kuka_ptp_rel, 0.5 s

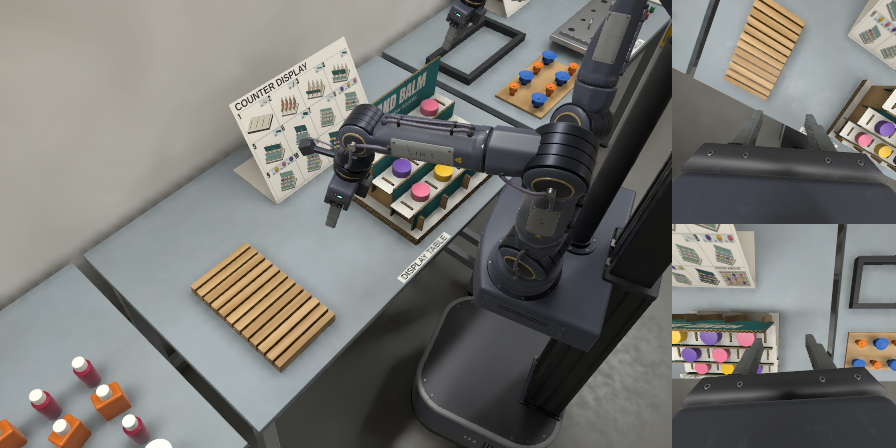R joints 27 3 24 96 -24 68 11, 435 -330 328, 22 -4 -98, -17 -99 0, 61. L joints -11 4 -17 95 -20 68 6, 435 335 327, 20 3 -98, 15 -99 0, 61. Torso joints 582. Base. Camera 97 983 1183, 29 -56 -78, -89 -46 0

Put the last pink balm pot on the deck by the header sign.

R: PTP_REL {A1 0.51, A2 -0.06, A3 -0.44, A4 -0.26, A5 0.92, A6 0.01, A7 -1.91}
L: PTP_REL {A1 -0.02, A2 -0.05, A3 0.01, A4 0.04, A5 -0.02, A6 0.01, A7 0.02}
